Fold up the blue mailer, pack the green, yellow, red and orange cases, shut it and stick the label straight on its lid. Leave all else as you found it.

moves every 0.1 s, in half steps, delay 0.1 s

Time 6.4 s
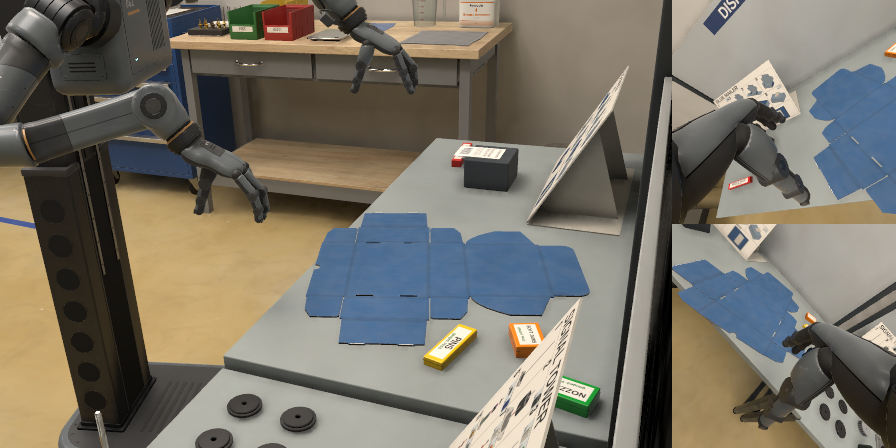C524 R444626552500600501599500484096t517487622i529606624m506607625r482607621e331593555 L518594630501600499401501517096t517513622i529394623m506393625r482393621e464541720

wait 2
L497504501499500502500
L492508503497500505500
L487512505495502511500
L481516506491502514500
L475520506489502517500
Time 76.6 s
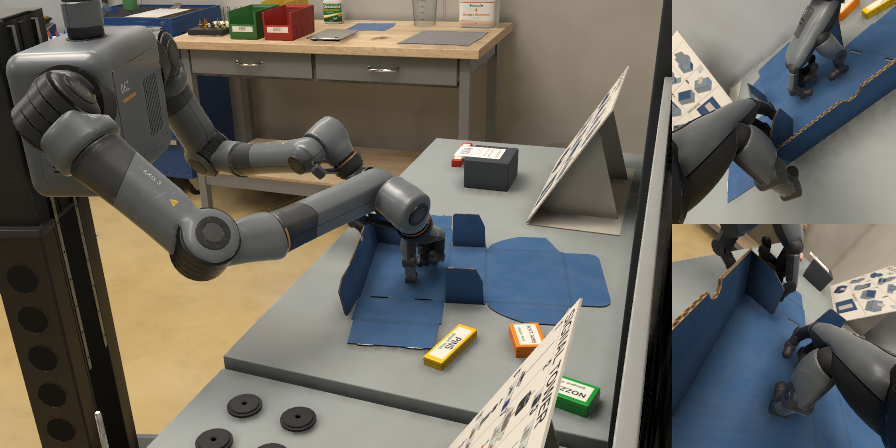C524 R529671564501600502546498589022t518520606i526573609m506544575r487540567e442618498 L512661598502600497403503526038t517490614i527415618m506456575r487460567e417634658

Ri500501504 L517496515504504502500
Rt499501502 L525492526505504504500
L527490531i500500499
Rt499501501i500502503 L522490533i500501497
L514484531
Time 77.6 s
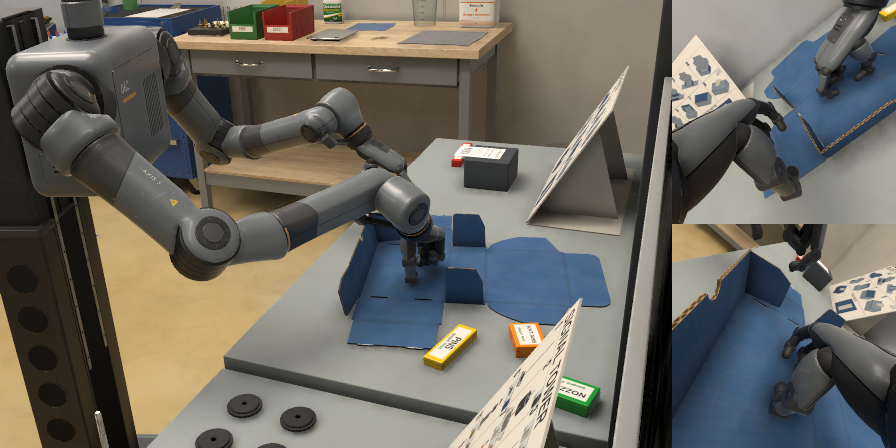C524 R529670565501600502546497589022t518520607i526573609m506544575r487540567e442618498 L517648609501600499404501528037t517490614i527417615m506456575r487460567e423629663

hold
hold
R493510497t499496502i501507502 L504482500500510500500t500496495i500504495
R487486494t498488508i501514508 L505458498500524500500t500491494i499509494
R477456489498506499500t499486508i501516509 L509438486500536500500t500496500i500502500
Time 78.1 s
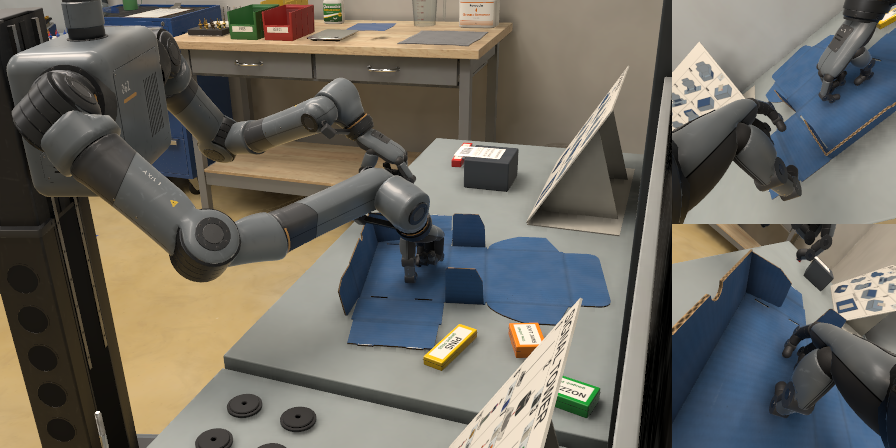C524 R528670564500600501546499589025t517519608i527576610m506544575r487540567e442618498 L518644609500600499406501533033t517488611i527420612m506456575r487460567e424628664

R465428481502518496500t500492505 L511428472500544500500t500490499i499509498m500501498r500500498
R453424473503532495500t501499501i500499500 L519442447500546500500t500499498i500502498m500501500r500500501
R448430470503542493500t501502499i500494498 L526466428500546500500i500501497r500500501
R450432471504548491500 L530488419500548500500i500501499m500500501r500500501
R450432471504550491500i500497498 L532506420499548502500t500498499i500501499
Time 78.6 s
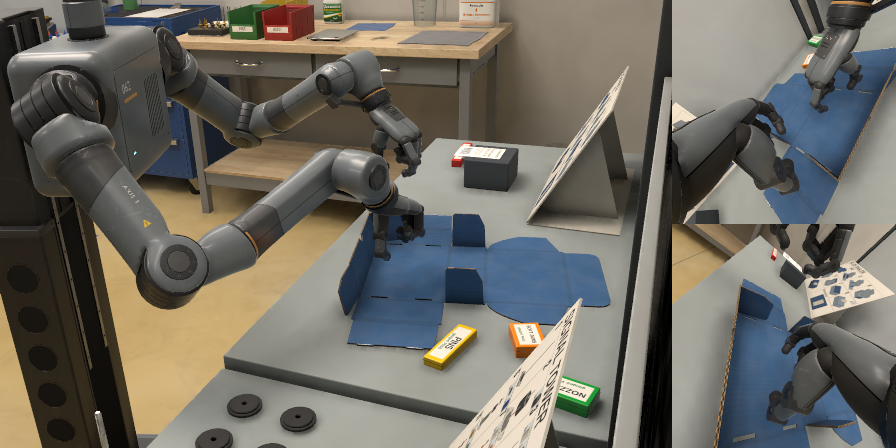C524 R517652558506600503567494574038t517510614i527585616m506544575r487540567e431623487 L523630596500600500427500569024t517482608i526426609m506457574r487460567e439620663

R450432471504550491500 L528530429497546501500t501490498i499510497m500500499r500500498
R447438472503550493500 L521554443498546499500t500498500i500502500m500499500r500499500
R436456467502550492500 L511574468498548499500t500497499i500503499r500500499
R428476461502550492500 L506588487498546499500t499502501i500497502m500500501r500500501
R426506460503550493500 L502594496498542499500i500498501
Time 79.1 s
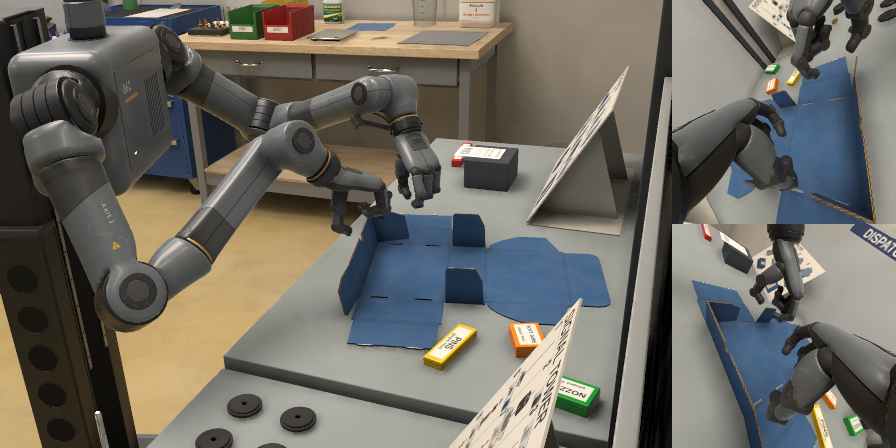C524 R502636549516599501593484534037t517510614i527583615m506544575r487540567e415631483 L528643581499600499465500594017t517477607i526432608m506456575r487460566e451616653

R429532459504550491500 L500590500498536499500t500502501
R432548461503550490500 L499582502499522497500i500499500
R435554464502548492500 L499574502
R441562469501538494500 L499558502
R448570475502526496500 L500542500
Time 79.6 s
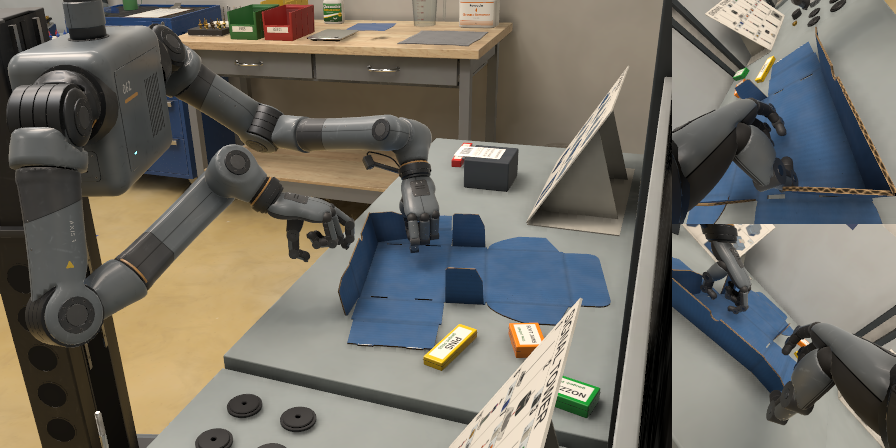C524 R484646538524597496596476490037t517510614i527583615m506544575r487540567e389637485 L528665581499600499487501599019t517479608i526429609m506456575r487460567e451619649

R463574480 L500532500
R478570485500504500500 L500526500
R490556493 L500524500
R500542496 L500530500
R521526494e513500495 L500532500501500503500
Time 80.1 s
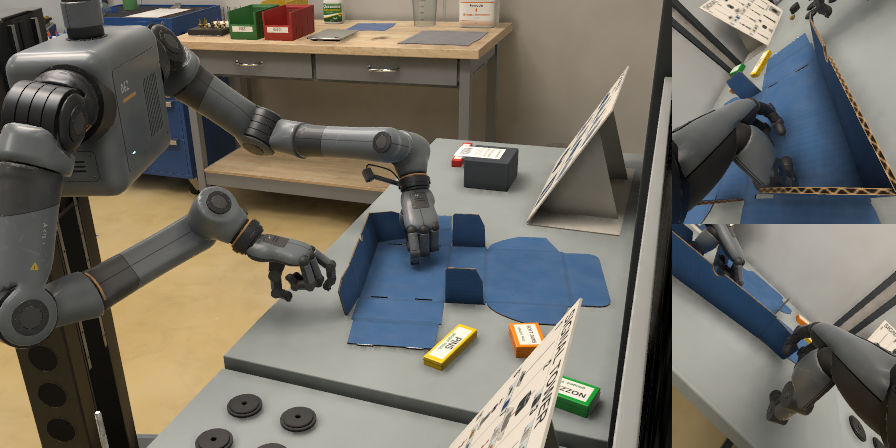C524 R476663534525597495595474481037t517510614i527583615m506544575r487540567e373635484 L528670581501600499486501599019t517478607i526429608m506456575r487460567e450620648

R540512491
R547506490 Lt500499501
R545504490i500500501 L498530499t500496500i500503500m500500497r500500498
R543502494 Lt500494500i499505500r500500497
R546500498499500502500 Lt500494500m500500497
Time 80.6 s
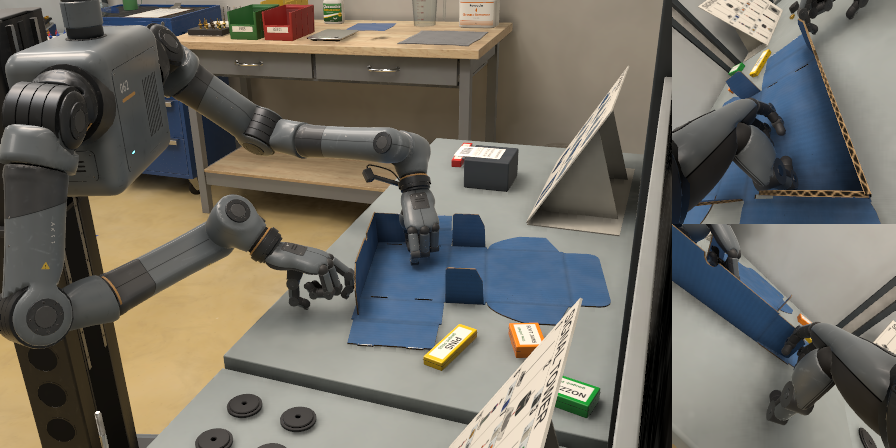C524 R485665532525597495595474481037t517510614i527583615m506544575r487540567e379636483 L528670581500600499486501599018t517478606i526430607m506456574r487460566e450620647

R550500507 Li500504500m500500497r500500497
R550498515500500504500 L498528504m500500497r500500497
R545496526502500510500 L499528506t500498501i500500501m500500497r500500497
R539494534503500512500e558508526 Lt500500502i500499502m500500497r500500497
R529494541502500514500e555506529 Lm500500497r500499498
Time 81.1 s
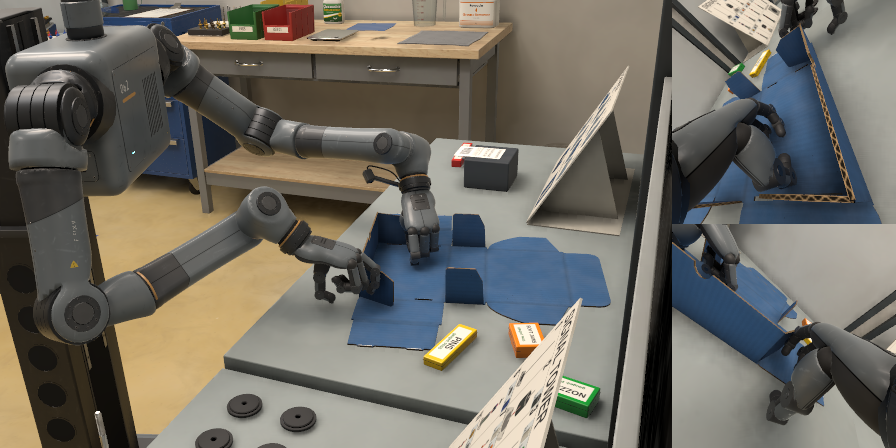C524 R496664536520598495596479481036t517510614i527582616m506544575r487540567e391638488 L528671580500600499486501599013t517474605i526433606m506456569r487460561e451620647

R519494543502500514500i500501499 Lt500502502i500498502m500500499
R513496542502500514500 Lm500500501r500499501
R509498540502500514500 Lt500503503m500500503r500500503
R514500540504500515500i500501500 Lm500500503
R519498538505498513500 Li500497503m500500503r500501503
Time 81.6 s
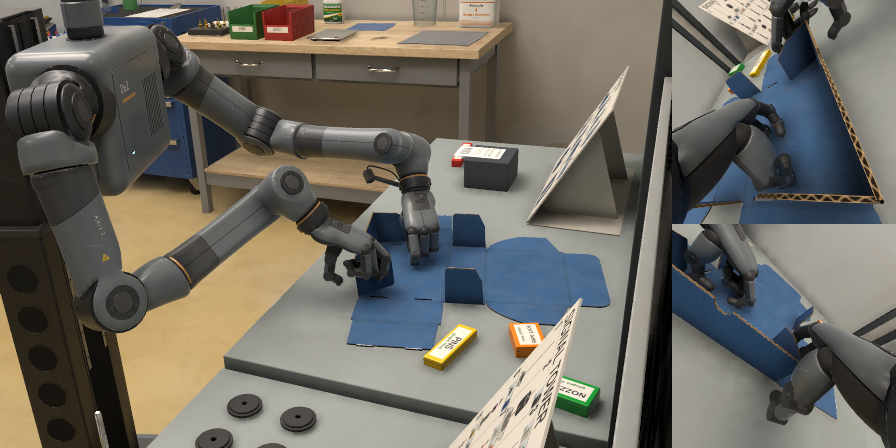C524 R499663547506600498598493480037t517510614i527583615m506544575r487540567e405640499 L528671581500600499486501599014t517475605i526433606m506456570r487459562e451620647

R516500526
R511500514 Lm500500502r500500502
Ri500499500m500501501
Lr500500501
Lm500500501
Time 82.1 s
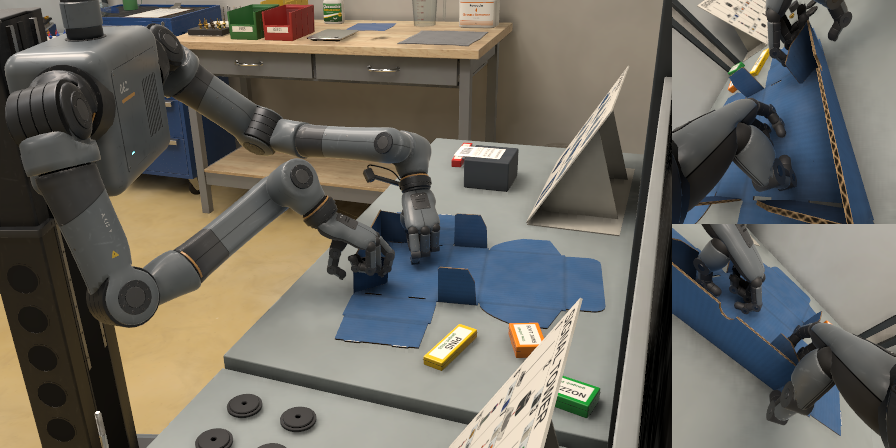C524 R500662550504600500598496481036t517510614i527583615m506543574r487540567e407640501 L529670581500600500486500599015t517476606i526433607m506456572r487459564e451620647

Rt500503496i500496496
Rt500505494i499495494
Ri500495495
Rt500504497i500496498
Rt500504499i500501500 Lr500500501
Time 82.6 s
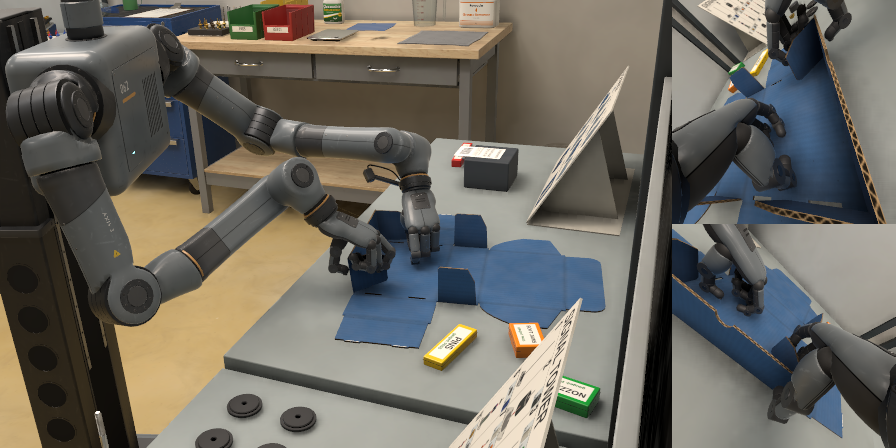C524 R501662551504600500598496481029t517515608i527577609m506544575r487540567e407640501 L529670581500600499486501599015t517476605i526433607m506456573r487459565e451620647

Rt500505499 L496528498
Rt500505500
R504504497t500499500i500499500
Rt501508498i499488496m500500498r500500498 L496528498
Rt501517495i498480492m500500497r500500497
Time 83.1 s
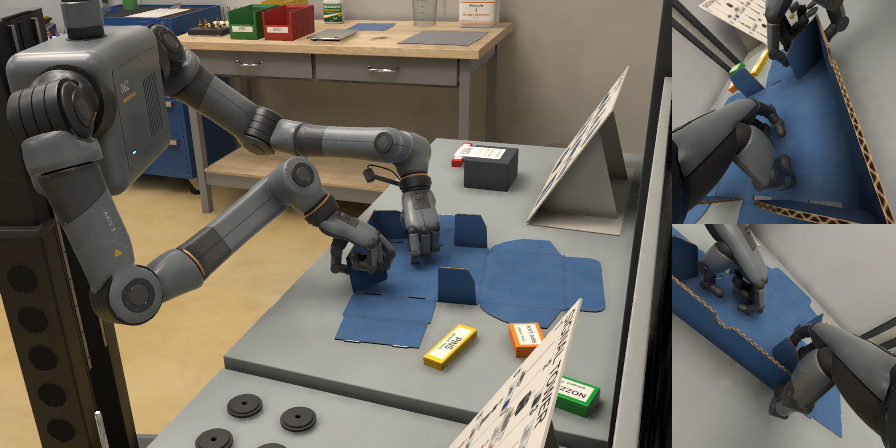C524 R501662551504600499598496481026t517518608i527577609m506544575r487540567e408640502 L529670581500600499486501599015t517476605i526433607m506456573r487459566e451620647

Rt502524492i498478490
Rt502520494i499487495m500500497r500500497
Rt503522492i499490498m500500497r500500497
Rt504521492i499493501m500500497r500500497
R509498504t504521490i500493499m500500497r500500497 L494528504
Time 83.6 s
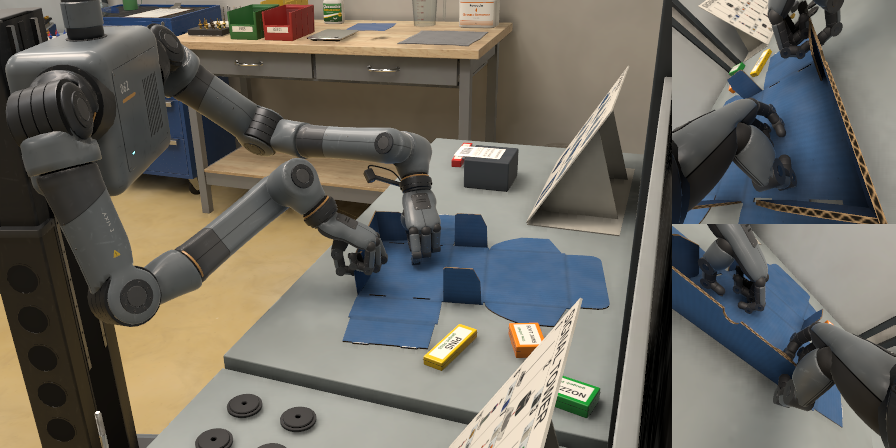C524 R500663550503600499598497481002t517532607i525554601m506546571r487540562e407640501 L529670580500600499486501599015t517476606i526433607m506456573r487459566e451620647

Rt504522488i499490497m500500497r500500497
Rt504524486i499488494m500500497
Ri499487493m500500497r500501498
Rt505524485
Rr500501499
Rm500499498r500501499
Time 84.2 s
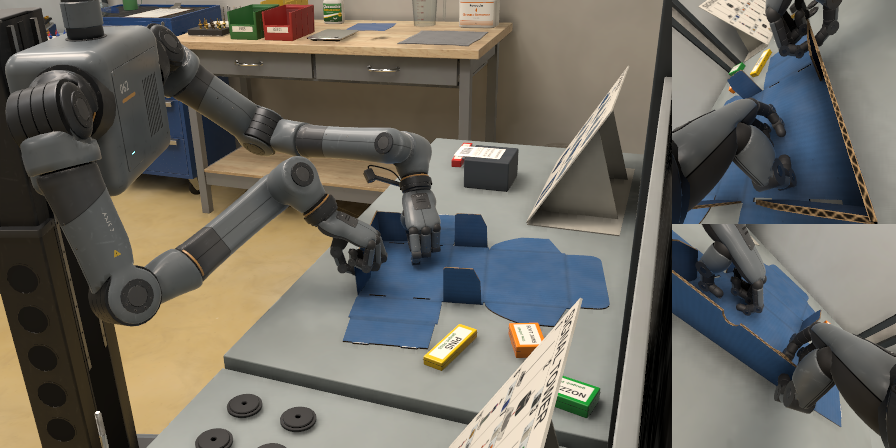C524 R500662550503600499598497480001t517533609i525553604m506548568r487541558e407640502 L529670580500600499486501599015t516476605i526432607m506456573r487459566e451620647

R504504500500500500500
hold
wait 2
R504502500500500500500 L495528502
hold
hold
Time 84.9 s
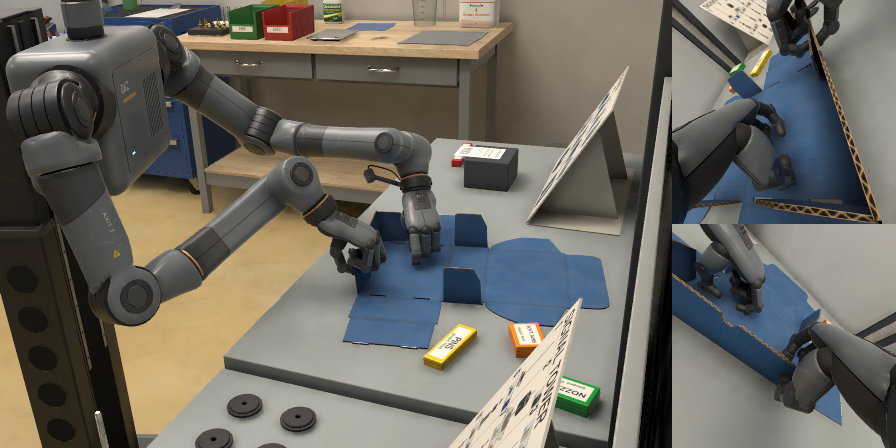C524 R500662550503600500598497479001t517533609i525553604m506548567r487542557e407640502 L529670581500600499486501599015t516476605i526432607m506456573r487459566e451620647

hold
R504502500500500500500
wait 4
Rt502513493i499493496
Rt500500499i500499500m500500499
Rt500499500i500501500m500500499
Rt500498500i500502500m500500501
Rt500499500i500503500m500500501
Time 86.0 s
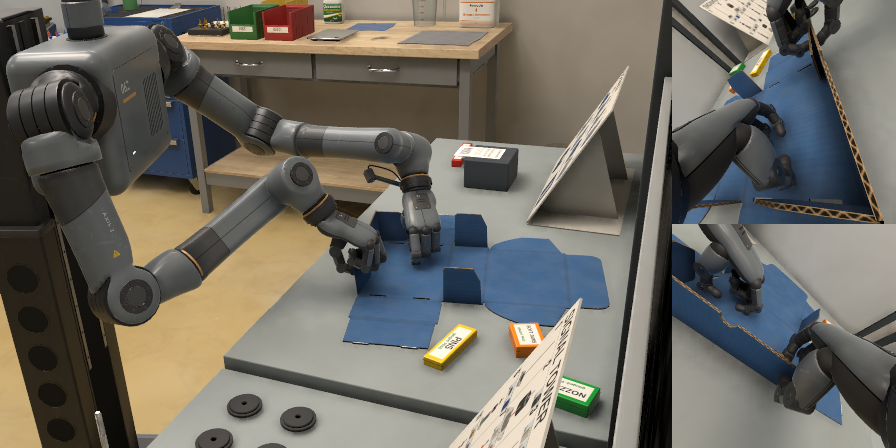C524 R500662550503600500598497478003t517531609i525554604m506548567r487542557e407640502 L529670580500600499486501599015t516476605i526432607m506456573r487459566e451620647

Rt500498499i500503500
Rt500492499i501511502m500498503r500499504
Rt501486499i502520504m500497504r500498506
Rt501483500i502528506m500497505r500498506
Rt500486505i502528508r500499505
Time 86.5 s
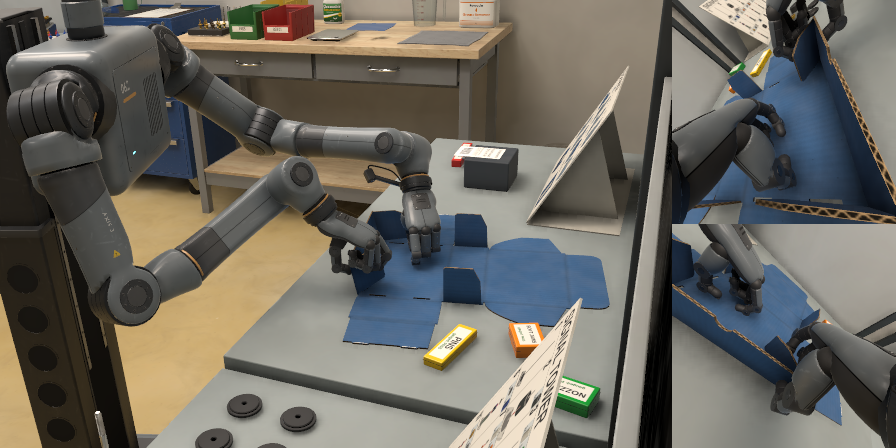C524 R500662550503600500598497478021t517520608i526570608m506545571r487541561e407640502 L529670580500600499486501599015t516476605i526432607m506456573r487459566e451620647

Rt500493505i501512507m500499503r500500504
Ri500499503
Rt500499502i499492501m500500502
Rt500500501
hold
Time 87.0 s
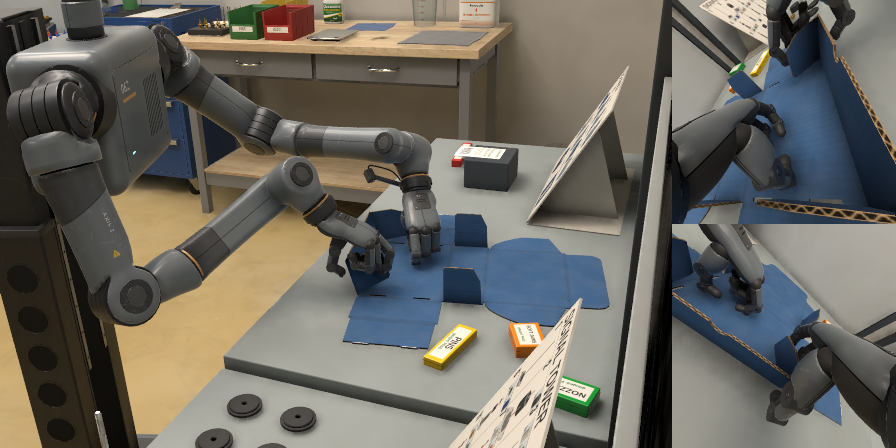C524 R500662550503600500598497479038t517510613i527584615m506544575r487540566e407640502 L529670580500600499486501599015t516476605i526432607m506456573r487459566e451620647

hold
R504502491498498504500
R506498474498496508500
R507494463
R505490462m500500499
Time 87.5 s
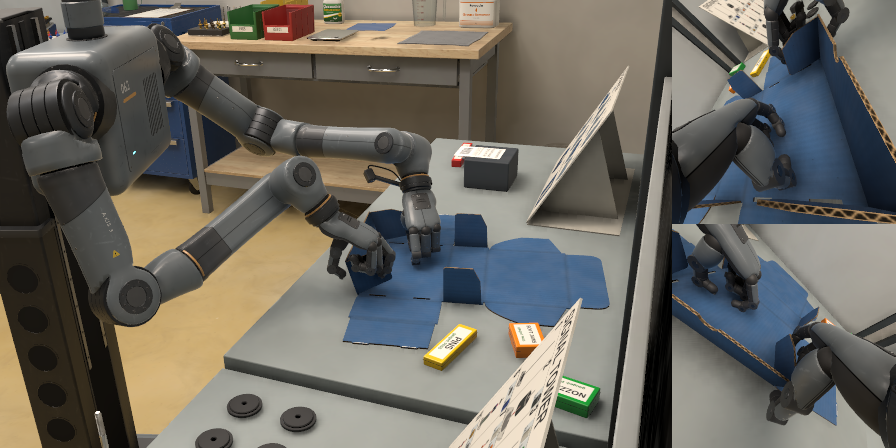C524 R501661547500600499598500480037t517510614i527583615m506544575r487540566e407640501 L529670580500600499486501599015t516476605i526432607m506456573r487459566e451620647

R502488463
R500482469
R498466477
R498440481499500502500
R499440488
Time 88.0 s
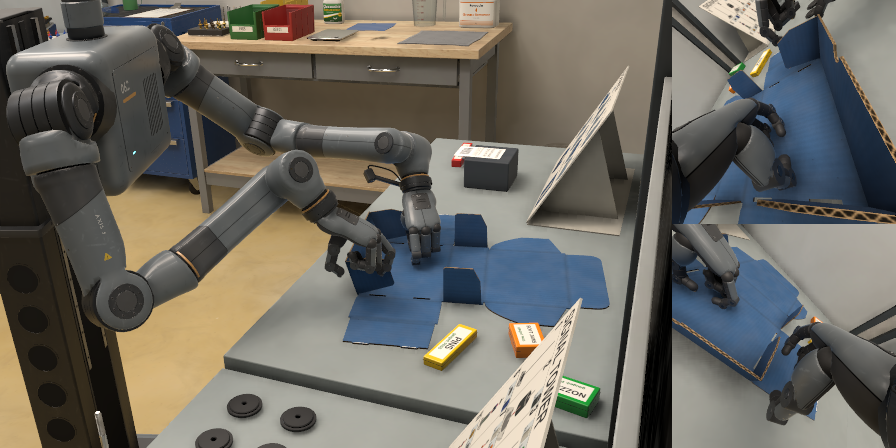C524 R499652538500600499598500480037t517510614i527583615m506544575r487540566e407639496 L529670580500600499486501599015t516476605i526432607m506456573r487459566e451620647

R502470496
hold
hold
R506506492501488498500
R510510485504476495500
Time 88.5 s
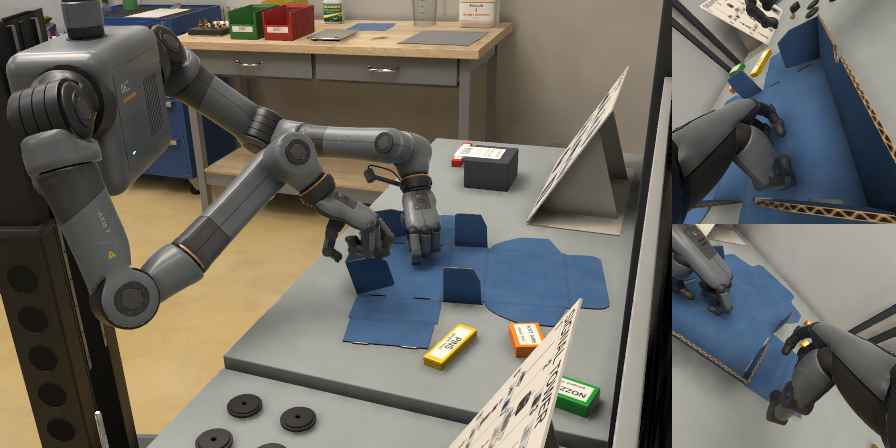C524 R499648537500600499598500482037t517510614i527583615m506544575r487540566e408638497 L529670580500600499486501599015t516476605i526432607m506456573r487459566e451620647

R511514477507464495500
R512514470507454490500e467484440
R513516469507450490500
R513514469509450491500
R516514468510450489500
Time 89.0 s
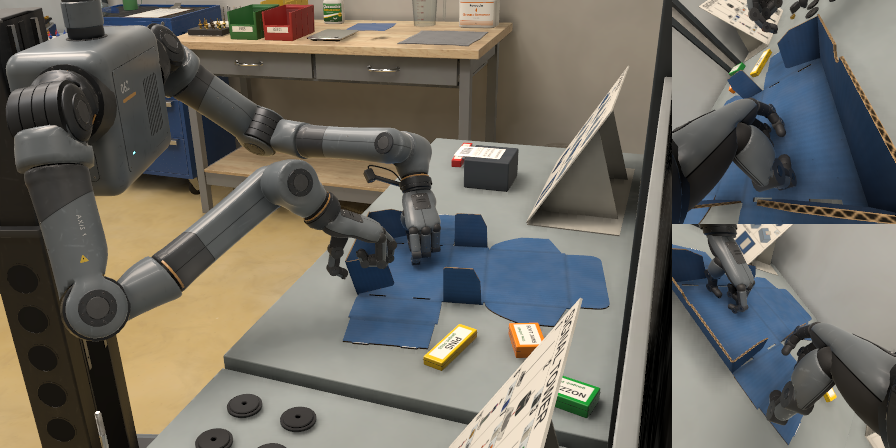C524 R502651531506600506598493521037t517510614i527583615m506544575r487540566e401635484 L529670580500600499486501599015t516476605i526432607m506456573r487459566e451620647

R516516468508450488500
R514516467507450490500
R514516467509450491500
R517516466509452491500
R517514466509452491500
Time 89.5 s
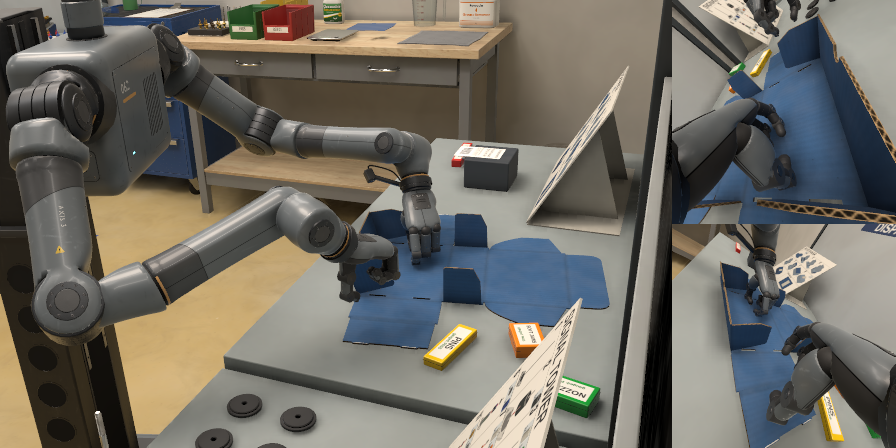C524 R505654522511598517576481562037t517510614i527582615m506544575r487540566e399626469 L529670580500600499486501599015t516476605i526432607m506456573r487459566e451620647

R516516468509450491500
R516516468509450491500
R515516469509450491500
R517518470509452491500
R515520474506462492500
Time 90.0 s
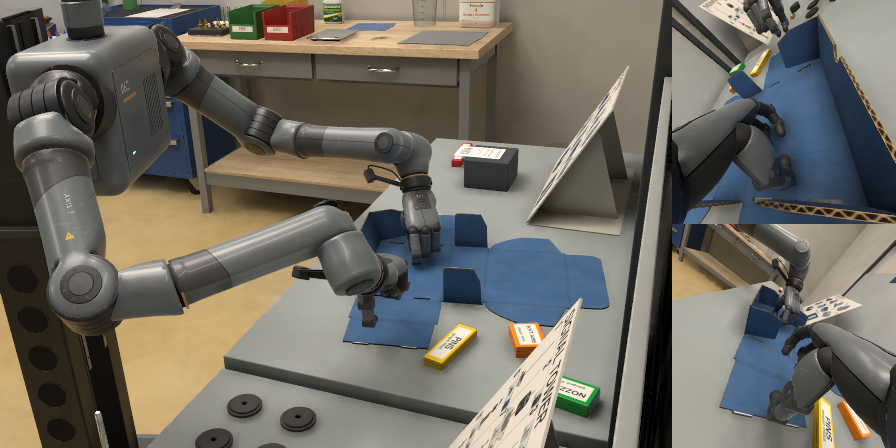C524 R508658514509595529538469587037t517510614i527583615m506544575r487540566e408619465 L529670580500600499486501599015t516476605i526432607m506456573r487459566e451620647

R514522476504474495500
R512524479501486498500
R509524486
R506522492
R505518494
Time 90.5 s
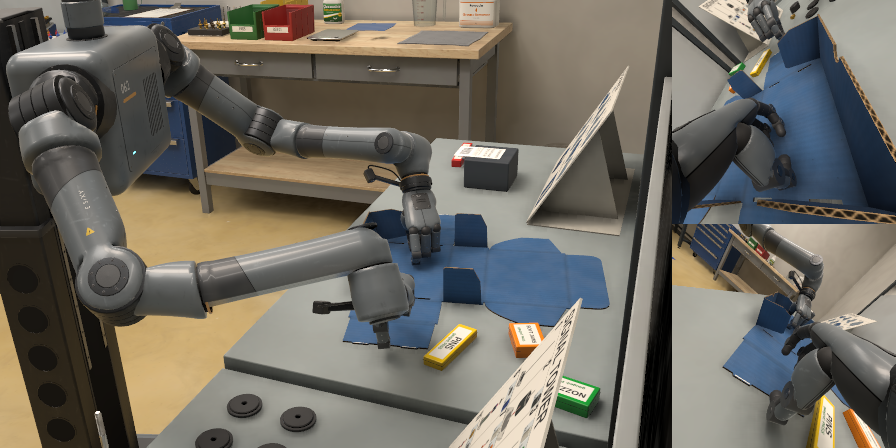C524 R510663509507594533522466591037t517510614i527583615m506544575r487540566e417618468 L529670580500600499486501599015t516476605i526432607m506456573r487459566e451620647

R504518497
R504516500
R504514500
hold
R502506501
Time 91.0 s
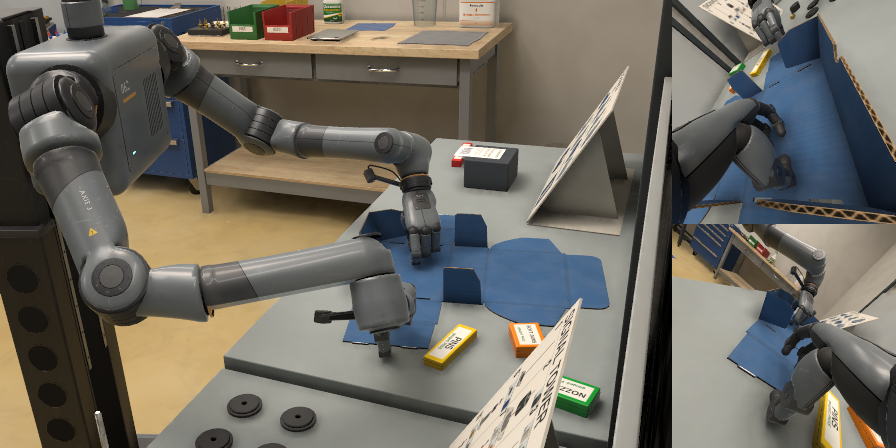C524 R510666508508594533522466592036t517510613i527583615m506544575r487540566e418619469 L529670580500600499486501599015t516476605i526432607m506456573r487459566e451620647

hold
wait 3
R506506512t500499501 L495530502
R505508522502500501500
R506508525
R506508519
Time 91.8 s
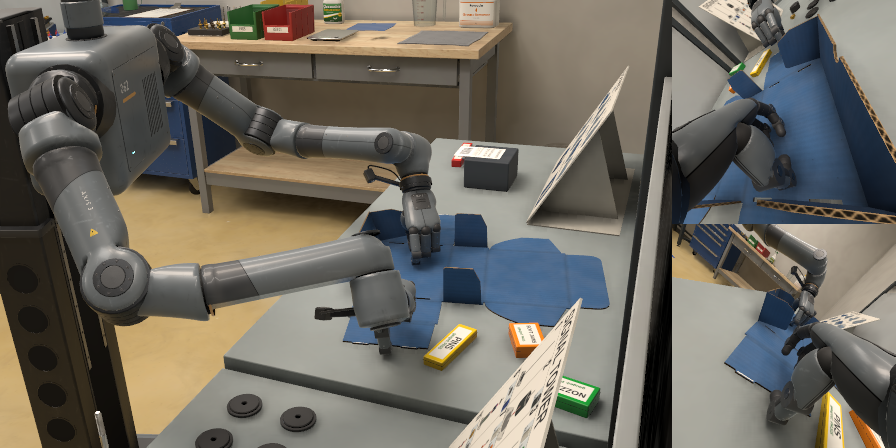C524 R511666511508594533522466592037t517509614i527583615m506544575r487540566e418619470 L529670580500600499486501599015t516476605i526432607m506456573r487459566e451620647

R506508514
hold
R506504512t501502500 L494530504
R506496512
R507488512
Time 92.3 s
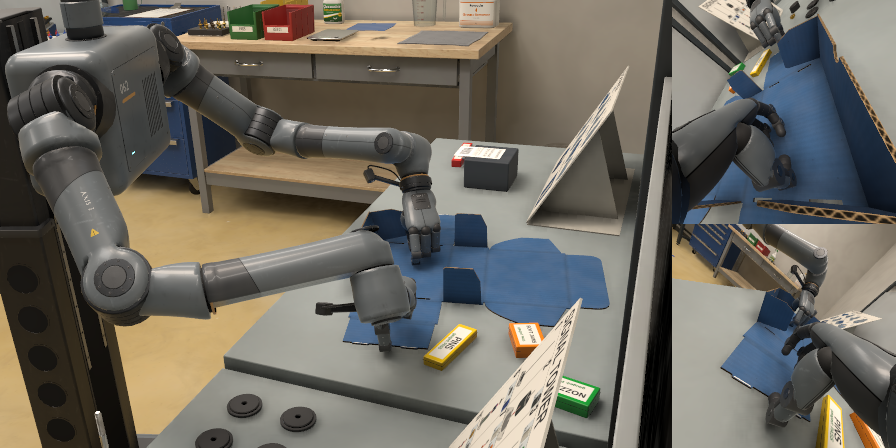C524 R511666512507594532523467592040t517507615i527583615m506544575r487540566e418619470 L529670580500600499486501599015t516476605i526432607m506456573r487459566e451620647

R506480514t500504499
R506474516t500506499
R506474516t500507498
R506476519
R507478523t500508498
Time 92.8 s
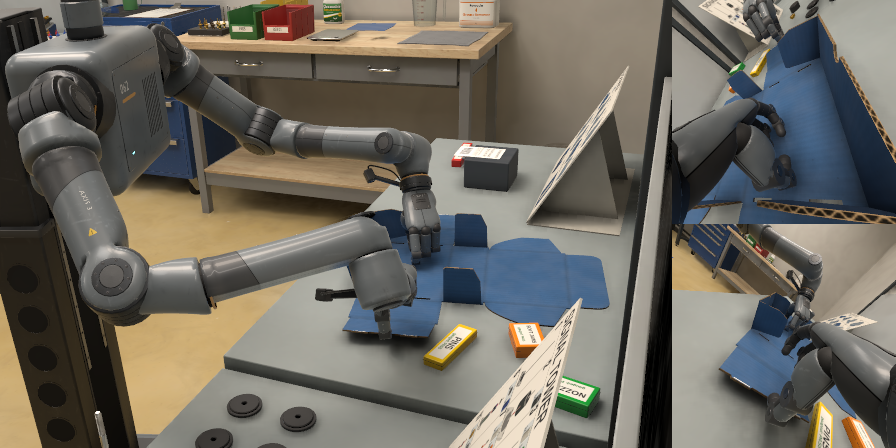C524 R511660513507594532523467592040t518507615i527583615m506544575r487540566e418618469 L529670580500600499486501599015t516476605i526432607m506456573r487459566e451620647

R507478526t499508498
R508480529t499508497
R509484531
R509488531
R509492531
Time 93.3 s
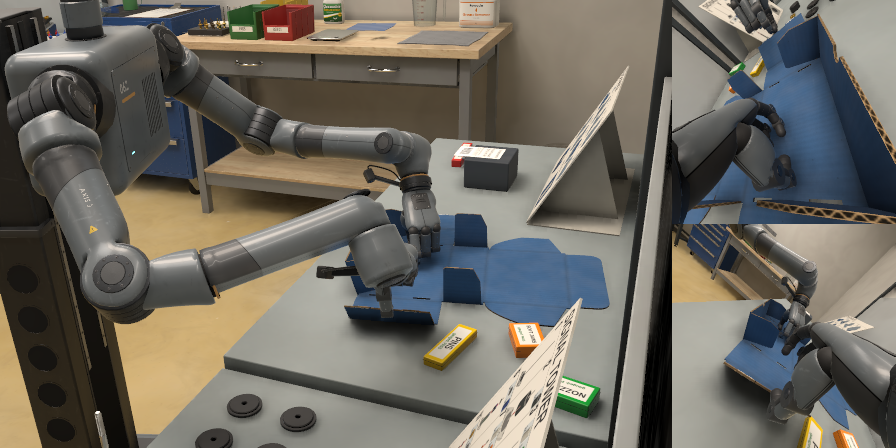C524 R512653517508594532523467592034t517513612i527583615m506544575r487540566e419617468 L529670580501600499486501599015t516476605i526432607m506456573r487459566e451620647

R508492529
R506490512t500501501 L495530502
R502492487t500500502
R493512459t500497502
R488542443t500496502 L494530504
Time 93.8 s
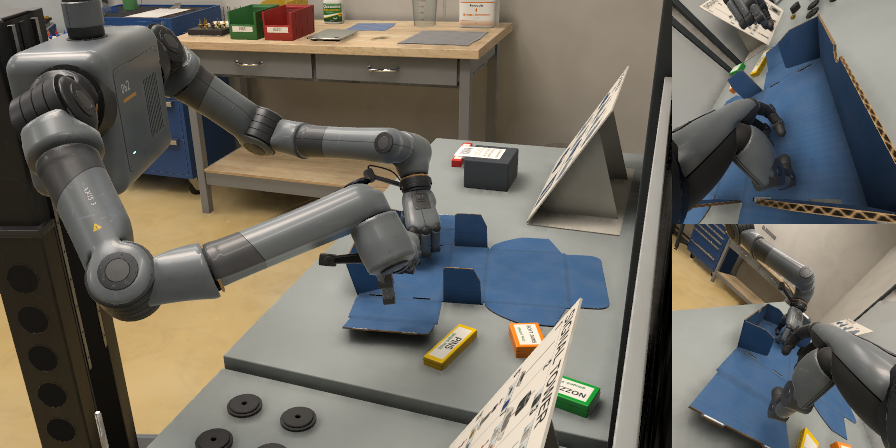C524 R513650519507594533522466592033t517514613i527583615m506544575r487540566e420617468 L529670581500600499486502599015t516475605i526432607m506456573r487459566e451620647

R490566446 L495530502
R496576467
R502560492
R508536511
R513516528 L494530504
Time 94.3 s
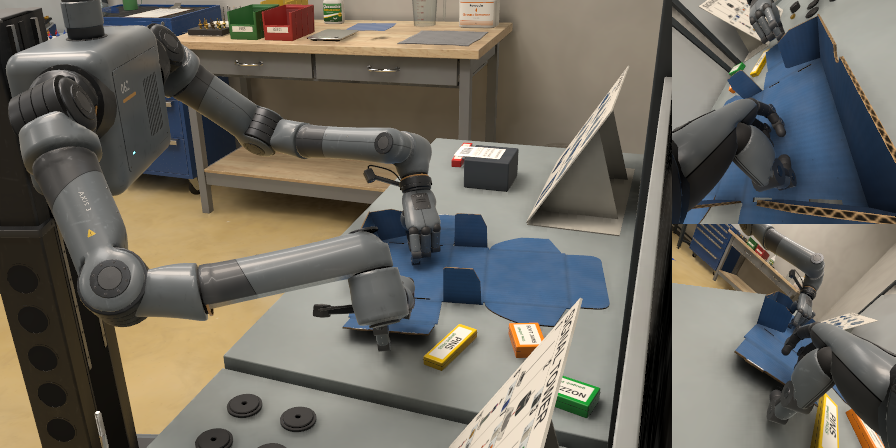C524 R510665510507594534522465591036t517510614i527582615m506544575r487540566e417619469 L529670580500600499486501599015t516476605i526432607m506456573r487459566e451620647

R513508537
R510502529
R508494520
R507480512
R508468511
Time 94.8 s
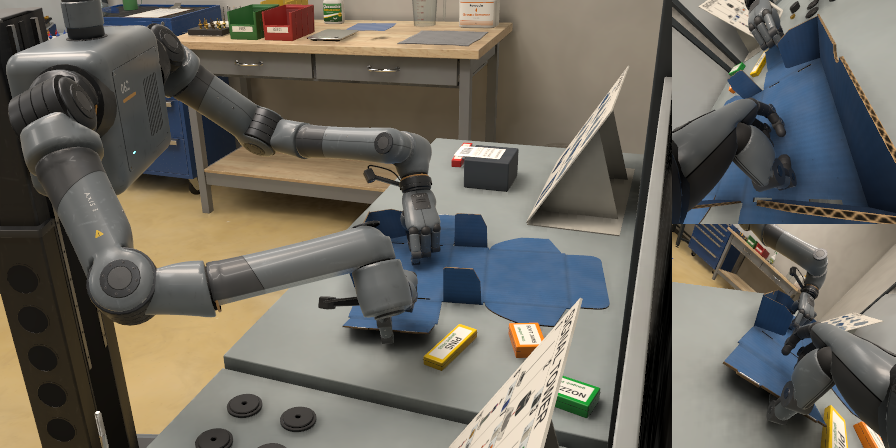C524 R512664517507594533522466591037t517510614i527582615m506544575r487540566e419620471 L529670580500600499486501599015t516476605i526432607m506456573r487459566e451620647

R508456515
R509446522t501500499
R513442533
R516440541
R517442553
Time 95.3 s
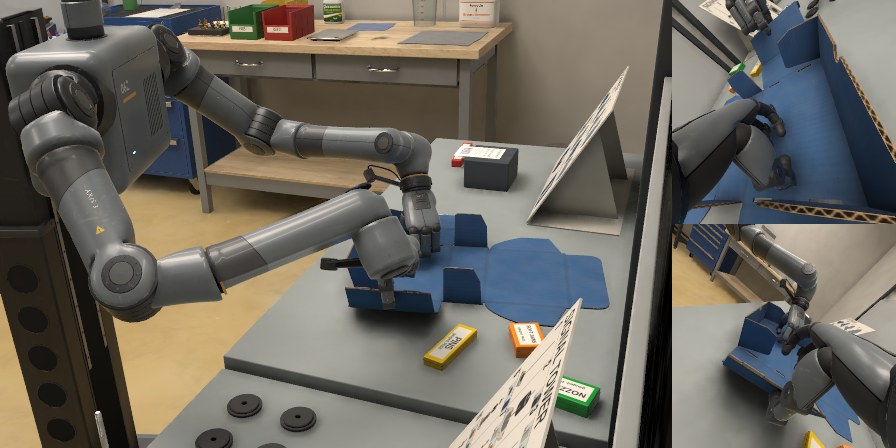C524 R514651523507594533522466591038t517509614i527582615m506544575r487540566e421618470 L529670580500600499486501599015t516476605i526432607m506456573r487459566e451620647

R520448561t500501500
R521458568e531488513
R520468570
R520478570t499501500
R519488562
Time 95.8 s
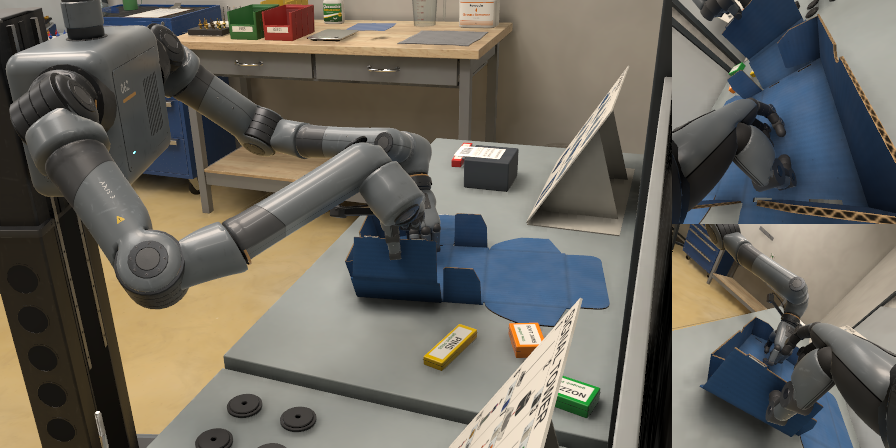C524 R518638541507594533522466591037t518510614i527582615m506544575r487540566e429615474 L529670580500600499486501599015t516476605i526432607m506456573r487459566e451620647

R513496537t499501500
R506502505
R495514460t500501500
R485522421
R481524406
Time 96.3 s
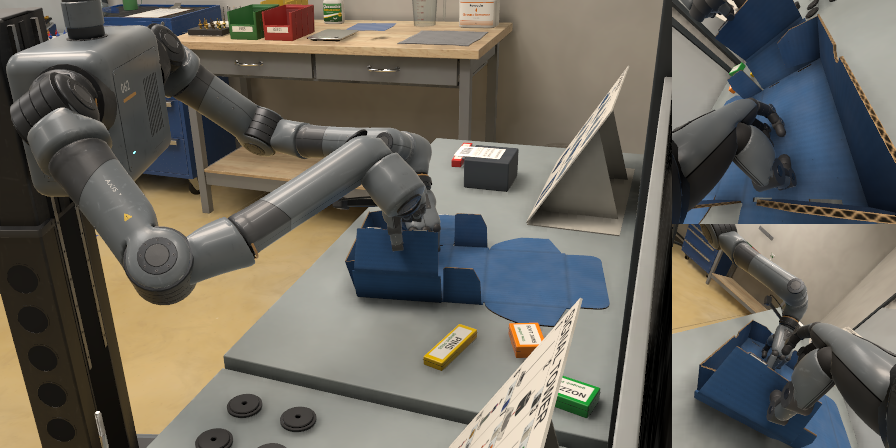C524 R518638541507594533522466591037t517510614i527582615m506544575r487540566e431615476 L529670580500600499486501599015t516475605i526432607m506456573r487459566e451620647

R482520409
R485508426
R489492444
R496462462t500499500
R500438478
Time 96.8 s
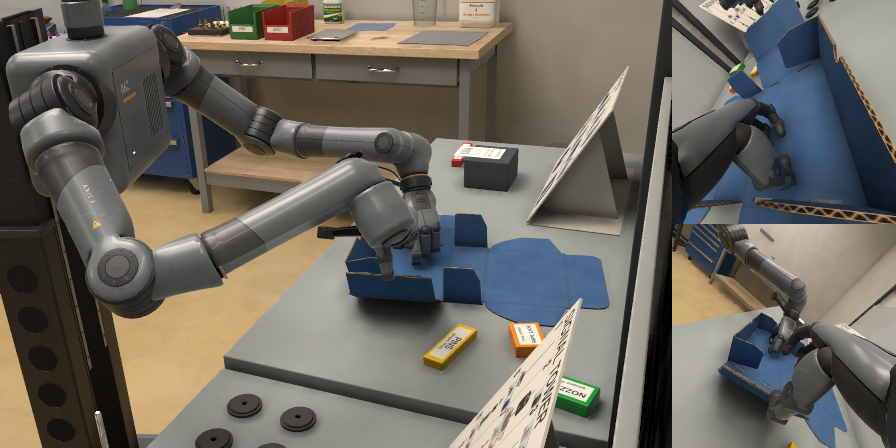C524 R513638521508594534522466591036t517511614i527582615m506544575r487540566e421615467 L529670580500600499486501599015t516476605i526432607m506456573r487459566e451620647

R503456490
R504486497
hold
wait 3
Rt500499501i500503500m500500501
Rt500490505i501514501m500504513r500500506
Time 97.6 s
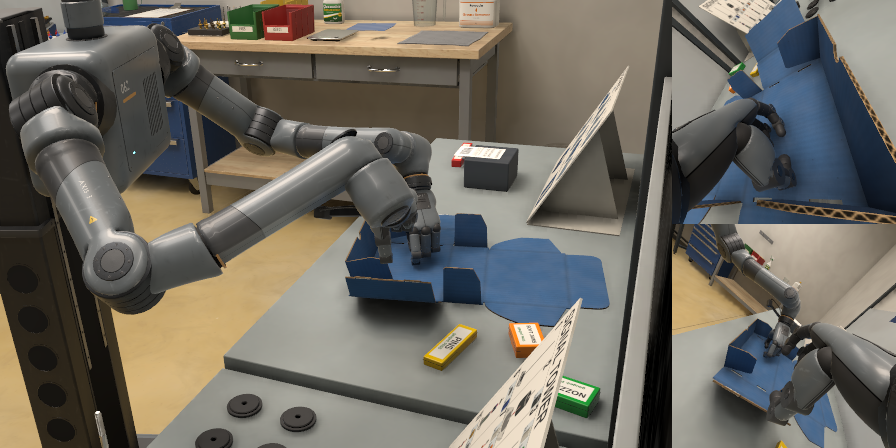C524 R512630519507594533522466591037t517510614i527583615m506544575r487540566e422612465 L529670580500600499486501599015t516476605i526432607m506456573r487459566e451620647

Rt500474506i503529499m500525534r500510529
Rt500462497i504539493m500565537r497548547
Rt501465488i503530491m500579519r494575535
Ri502518491m500558500r494574510
Rm500526493
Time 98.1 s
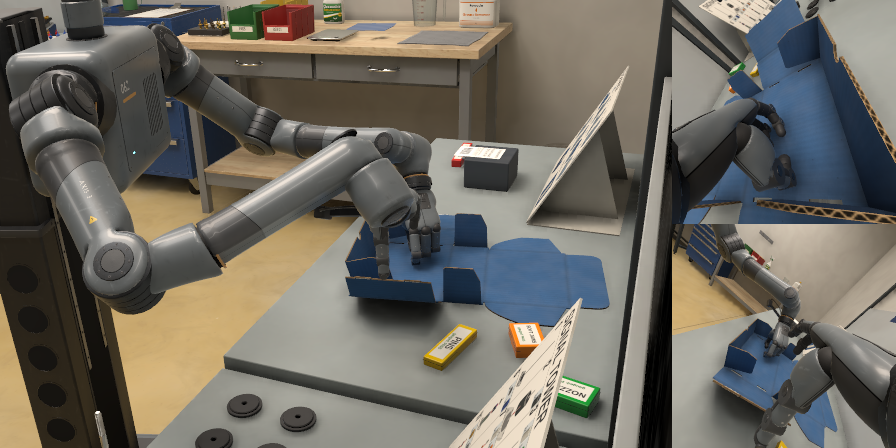C524 R512630519507594533522466591096t517466610i531626608m506621613r482609614e422612465 L529670580500600499486501599015t516476605i526432607m506456573r487459566e451620647

Rt500497496m500510494r498517493
Rm500506497r499510494
Ri500501500
R505504513497502501500t500505504i499495506m500494506r500496504 L495518502t501503502i500497502m500500501
R507504537495504502500t500508508i499489510m500488510r501489509 L496496503t501504502i501495502
